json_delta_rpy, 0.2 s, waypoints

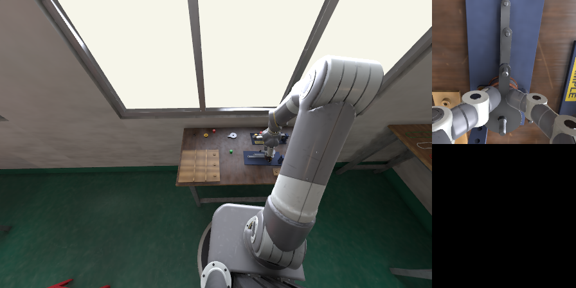R 540 -98 852, 1 -8 -100, 100 8 1, 5, tips 0 -16 175, 30 100 175, 0 12 177, -30 95 176. Base. Camera 13 164 1596, 59 6 -81, 10 -100 0

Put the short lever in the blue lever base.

{"arm": {"position": {"x": 0.1, "y": 0.0, "z": -7.1}, "grip": 0.00, "thumb": {"thumb_x": 0.0, "thumb_y": 22.2, "thumb_z": -10.6}, "index": {"index_x": 0.0, "index_y": -0.4, "index_z": 0.2}, "middle": {"middle_x": 0.0, "middle_y": -33.7, "middle_z": -18.6}, "ring": {"ring_x": 0.0, "ring_y": 0.3, "ring_z": -0.1}}, "base": {"forward": 0.2, "left": 0.0, "turn_left": 0.0}}
